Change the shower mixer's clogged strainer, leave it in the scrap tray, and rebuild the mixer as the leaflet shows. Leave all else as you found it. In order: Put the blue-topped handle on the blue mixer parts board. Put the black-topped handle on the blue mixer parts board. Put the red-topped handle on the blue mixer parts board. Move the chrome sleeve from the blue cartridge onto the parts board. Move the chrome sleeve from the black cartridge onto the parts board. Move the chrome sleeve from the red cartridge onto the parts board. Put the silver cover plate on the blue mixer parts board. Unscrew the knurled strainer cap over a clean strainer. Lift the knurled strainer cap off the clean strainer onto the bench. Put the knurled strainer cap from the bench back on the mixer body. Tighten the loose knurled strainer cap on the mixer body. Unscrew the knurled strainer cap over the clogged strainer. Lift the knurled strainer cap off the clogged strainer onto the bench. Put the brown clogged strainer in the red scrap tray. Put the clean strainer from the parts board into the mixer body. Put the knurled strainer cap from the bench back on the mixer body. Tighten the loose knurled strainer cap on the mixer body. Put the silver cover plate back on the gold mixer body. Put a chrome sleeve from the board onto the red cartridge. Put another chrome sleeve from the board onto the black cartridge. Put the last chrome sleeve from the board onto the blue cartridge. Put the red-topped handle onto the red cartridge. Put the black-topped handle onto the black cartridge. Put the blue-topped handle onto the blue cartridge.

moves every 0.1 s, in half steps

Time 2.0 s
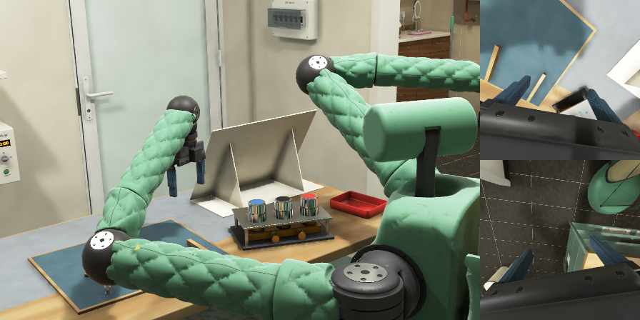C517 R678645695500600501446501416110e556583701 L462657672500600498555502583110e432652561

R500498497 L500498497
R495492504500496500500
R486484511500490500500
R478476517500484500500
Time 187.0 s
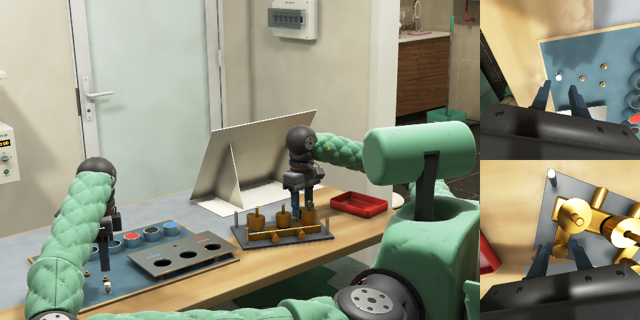C517 R542683689501600501424501435042e644675743 L420674591501600499476501597035e429648469

R500496497500564500500
R500496497500564500500
R500496497500564500500
R502498499500564500500
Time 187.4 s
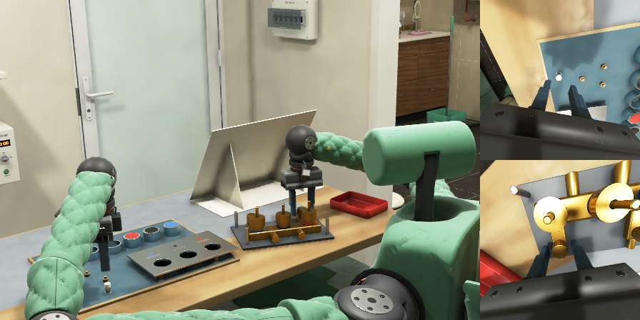C517 R542683689502600500403502476042e645675743 L420674591501600499476501597035e429648469

R502498499500564500500
R502498499500562500500
R500496497500562500500
R500496497500564500500
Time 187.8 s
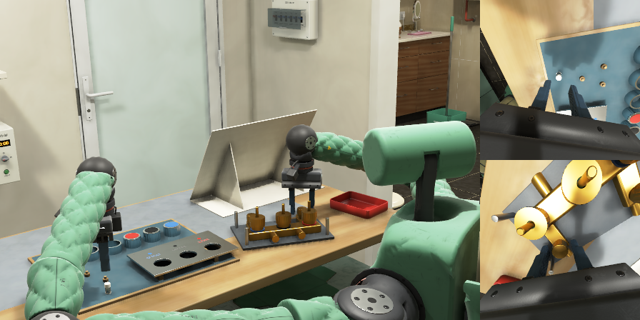C517 R542683689502600499402502521042e645674743 L420674591501600499476501597035e429648469

R500496497500564500500
R500498497500564500500
R500498497500564500500
R502496499500564500500
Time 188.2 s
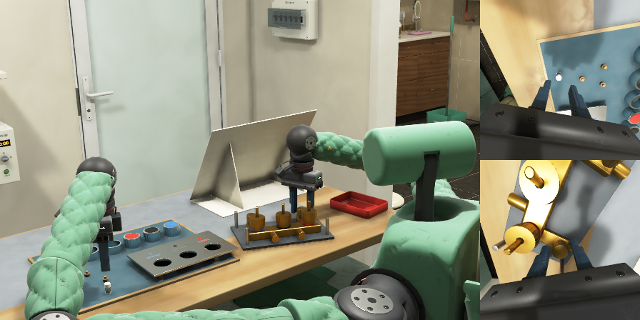C517 R543683689501600498422502563042e646673743 L420674591501600499476501597035e429648469

R502496499500564500500
R500498497500564500500
R500498497500564500500
R502498499502564499500
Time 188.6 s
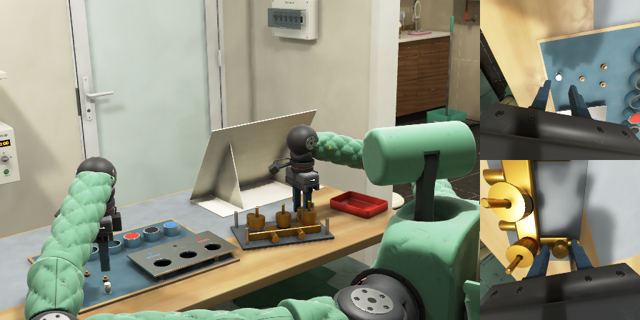C517 R543683689501600498459502591042e647672743 L420674591501600499476501597035e429648469

R502496499502564499500
R502496499500560500500
R502496499500538500500
R502498499500514500500
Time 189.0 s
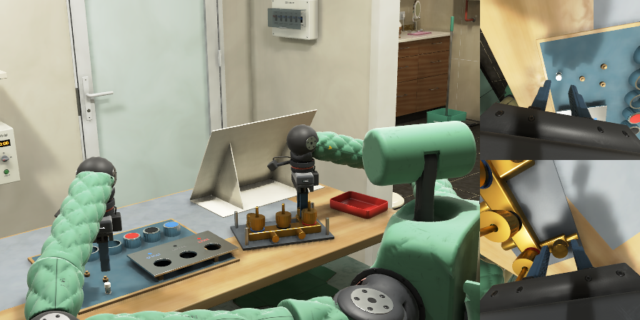C517 R544683688500600498492502600042e647672743 L420674591501600499476501597035e429648469

hold
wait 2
R502496496
hold
hold
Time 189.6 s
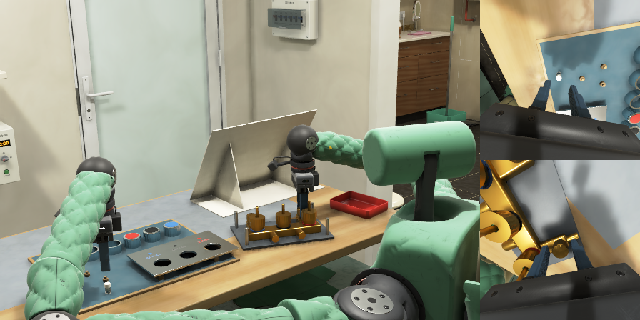C517 R544683688500600498492502600042e647672743 L420674591501600499476501597035e429648469

hold
R502496499501500502493
hold
R502498499500500500500
R499498498500500500493
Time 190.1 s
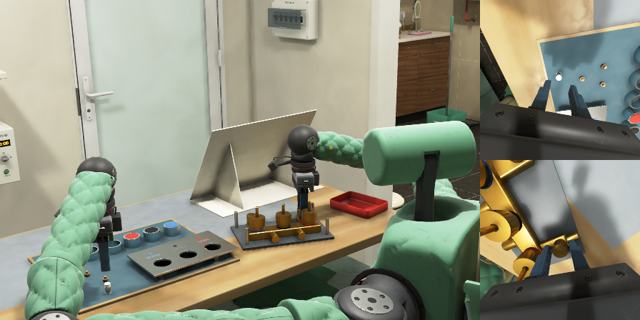C517 R544683688500600498492502600035e647672743 L420674591501600499476501597035e429648469

hold
R500496497500500500493
hold
R503496498500500500493
R503496498500500500504
hold
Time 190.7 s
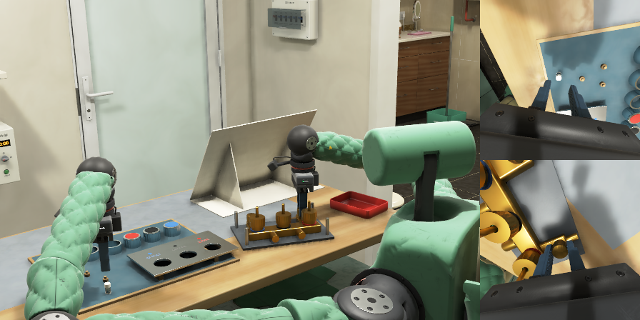C517 R543683688500600498492502600027e647672743 L420674591501600499476501597035e429648469

R500496497
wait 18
R502496499500482500500
R502496499500450500500
R502496499500426500500
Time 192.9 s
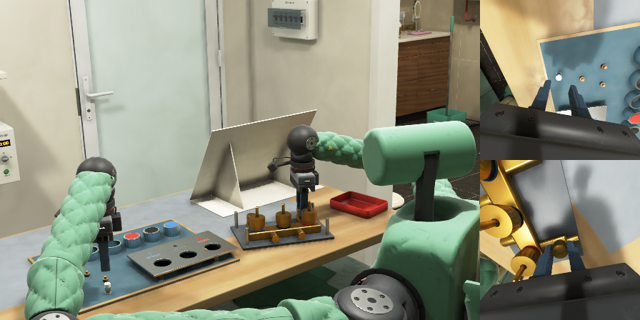C517 R543683689500600498476502597027e647672743 L420674591501600499476501597035e429648469

R500496497500420500500
R500496497500418500500
R500496497500416500500
R500496497500418500500
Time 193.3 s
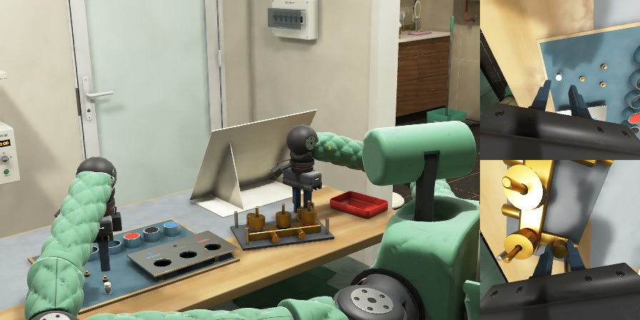C517 R543683689501600498426502567027e645675743 L420674591501600499476501597035e429648469

R502496499500416500500
R502496499500418500500
R502496499501418502500
R502496499501418502500
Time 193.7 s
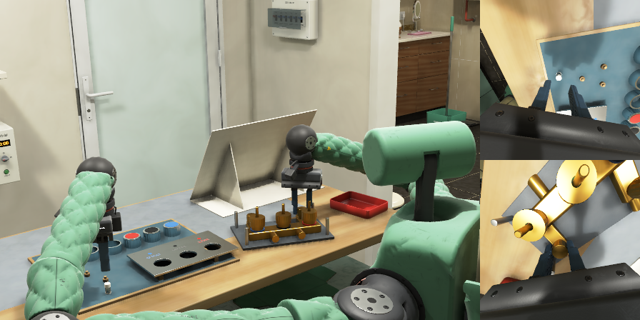C517 R542683689502600500401502514027e644677743 L420674591501600499476501597035e429648469

R502496499500418500500
R502496499500418500500
R502496499500416500500
R500496497500418500500
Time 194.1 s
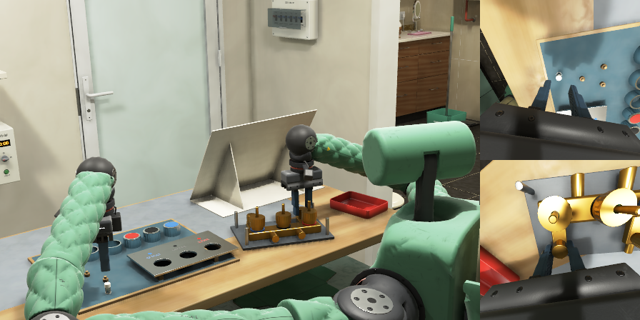C517 R542683689501600501410502455027e642680743 L420674591501600499476501597035e429648469

R500496497500418500500
R503496498500418500500
R503496498500416500500
R503496498500418500500
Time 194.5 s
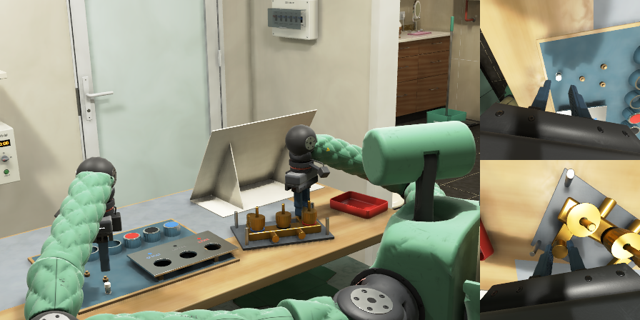C517 R541683688501600501451502413027e640682743 L420674591502600499476501597035e429648469

R500496497500416500500
R500496497500416500500
R500496497500436500500
R500496497500468500500
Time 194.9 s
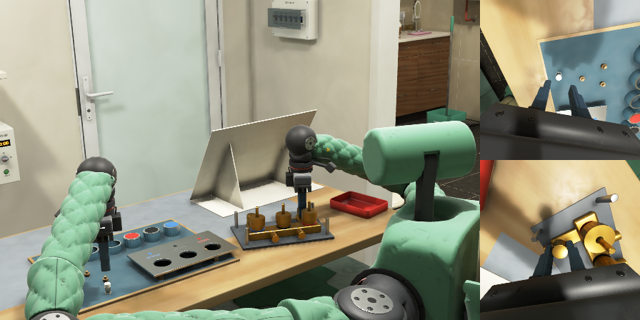C517 R541683688500600502504502400027e640682743 L420674591501600499476501597035e429648469

hold
hold
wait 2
Re498492501
R500494497
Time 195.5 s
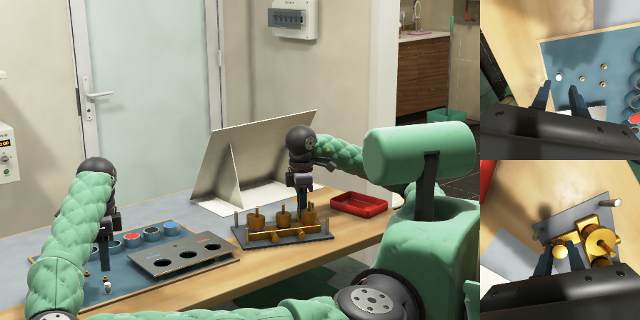C517 R541683688500600502508502400027e641681743 L420674591501600499476502597035e429648469

R500496497
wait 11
R500498497
hold
hold
R502498499
hold
hold
R502498499500500500515
hold
hold
hold
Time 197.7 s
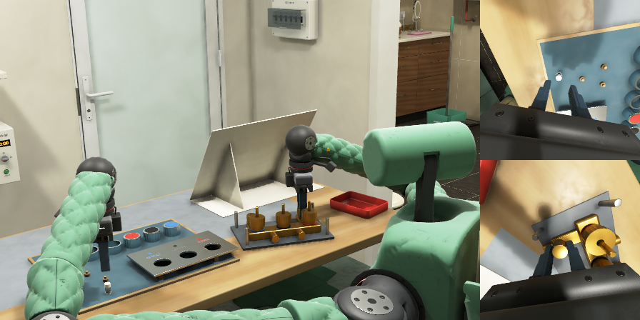C517 R541683688500600502508502400027e641680743 L420674591501600499476501597035e429649469

hold
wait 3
R500496497
hold
hold
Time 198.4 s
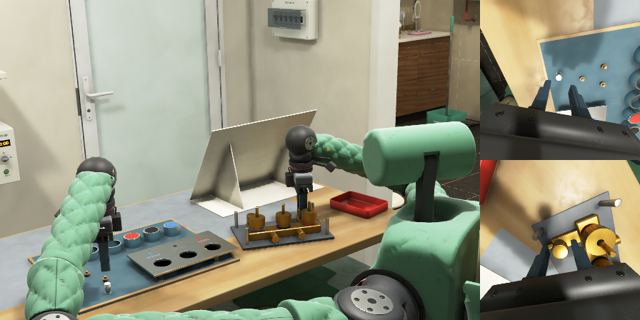C517 R541683688500600501508501400042e641680743 L420674591501600499476501597035e429649469

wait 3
Re498496501
Re506482501
Re510472500
Re513466500
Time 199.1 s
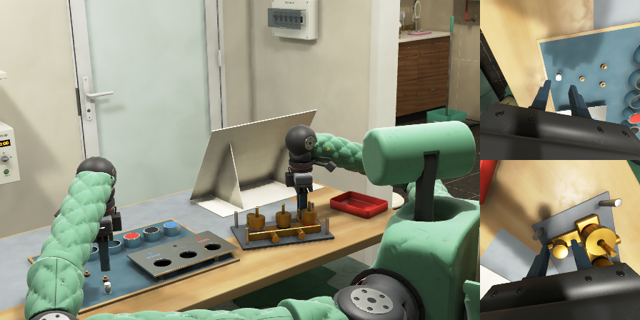C517 R541683688500600502508502400042e643676743 L420674591501600499476501597035e429648469

Re511468501
Re510470500 Le497510510
Re507472500
Re509466498
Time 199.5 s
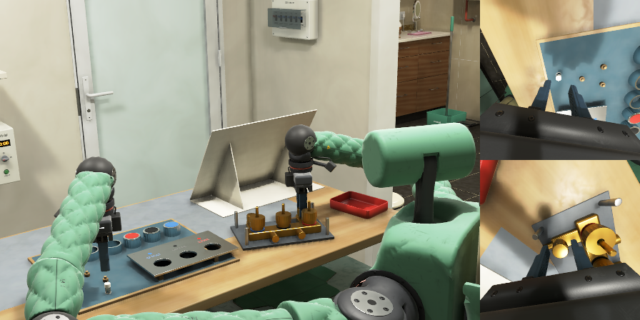C517 R541683688500600502508502400042e646669743 L420674591501600499476501597035e429648469

Re509472498 Le498506507
Re507472500
Re506476498 Le497516510
Re506468498
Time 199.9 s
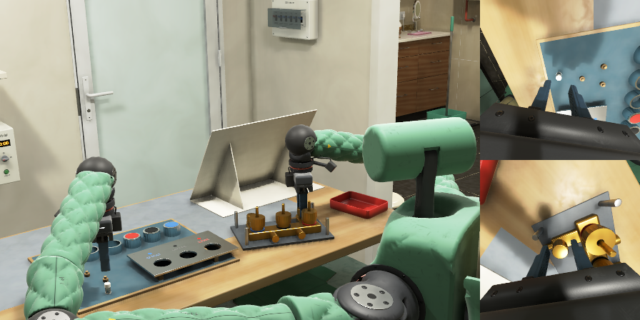C517 R541683688500600502508502400042e649662742 L420674591501600499476501597035e429647469

Re505478496
Re503472498 Le498500507
Re503472498
Re503472498
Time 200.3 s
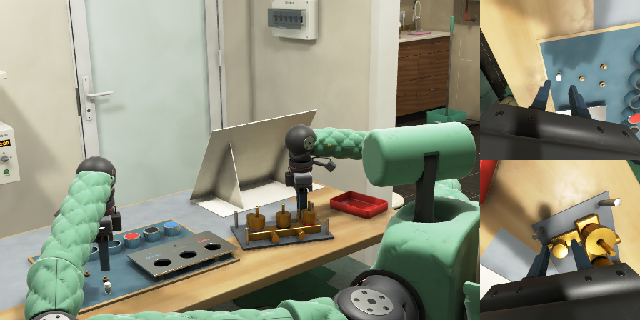C517 R541683688500600502508501400042e652656741 L420674591501600499476501597035e429648469

Re503476498
Re502474496
Re502474496
Re500474497
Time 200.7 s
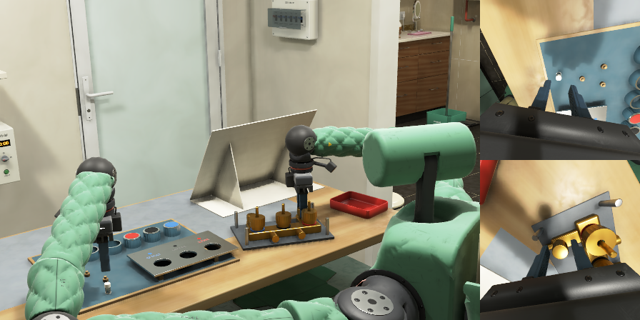C517 R541683688500600501508501400042e654651740 L420675591501600499476502597035e429649469

Re500472497
Re500472497
Re499474496
Re501470494
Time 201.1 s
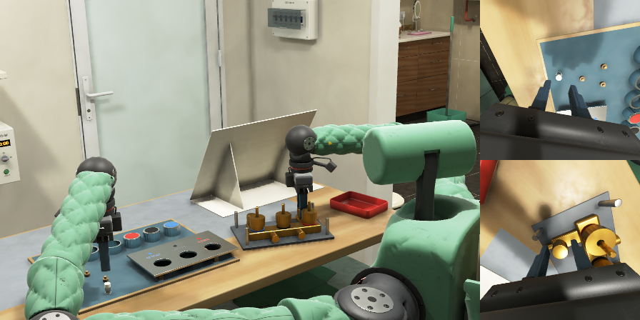C517 R541683688500600501508501400042e655645739 L420674591501600499476501597035e429648469

Re501472494
Re498472494
Re498470494
Re500470493
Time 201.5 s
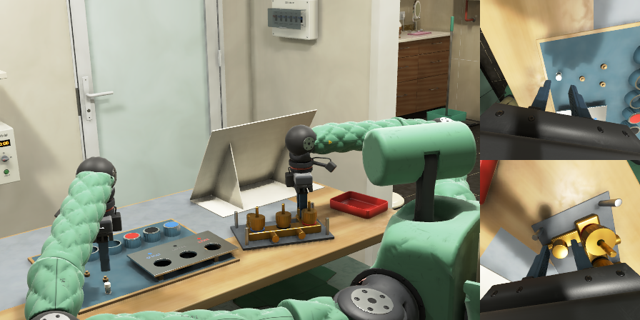C517 R541683688500600501508501400042e657639737 L420674591501600499476501597035e429648469

Re500468493
Re497468492
Re497466492
hold
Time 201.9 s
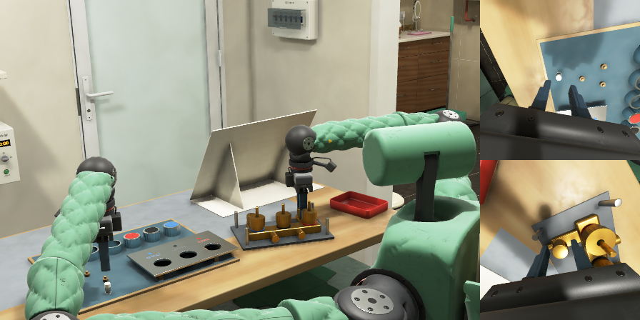C517 R541683688500600501508501400042e658633735 L420674591501600499476501597035e429648469

hold
hold
hold
R502498499 L502498499
Re491486502 Le496498505
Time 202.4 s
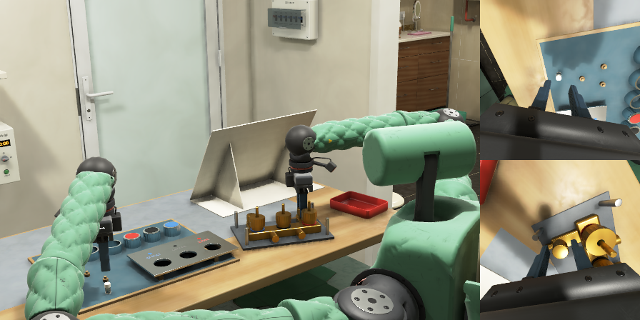C517 R541683688500600501508501400042e659632735 L420674591501600499476501597035e429648469

Re491480502 L500500497e498492504
R500498497e491476504 Le497486502
Re489478506 Le497486502
Re489472506 Le497482502
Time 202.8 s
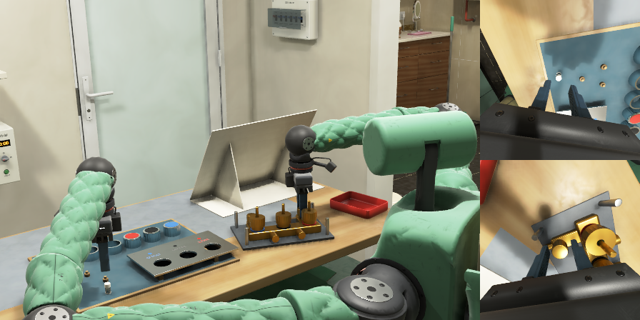C517 R541683688500600501508501400042e659628736 L420674591501600499476501597035e429645468

Re489472506 Le497482502
Re489470506 Le497478502
Re489468506 Le497478502
Re489470506 Le497480502
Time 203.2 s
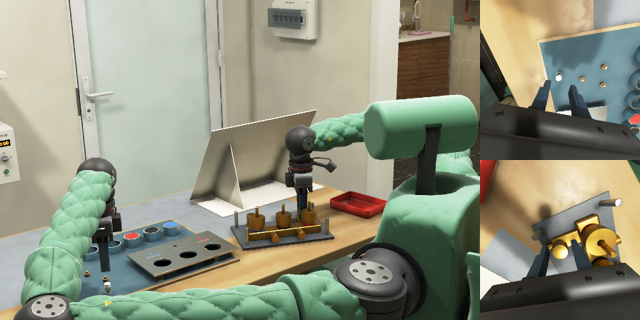C517 R541683688500600501508501400042e658622736 L420675591501600499476502597035e429640467

Re488470507 Le497480502
R502496499e486470505 Le498478504
Re488472504 L502498499e496482505
Re488478504 L503496498e496486505
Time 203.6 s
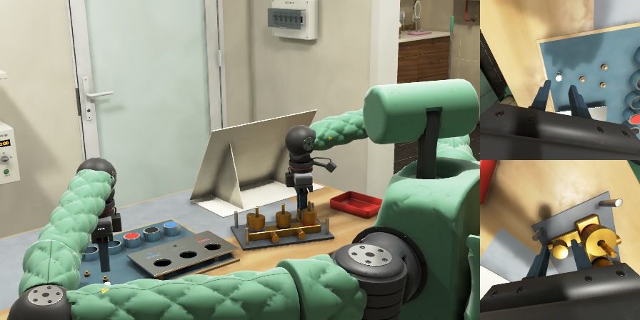C517 R541683688500600501508501400042e658617737 L420675591502600499476502597035e429636466

hold
Re488488504 Le498494507
hold
hold
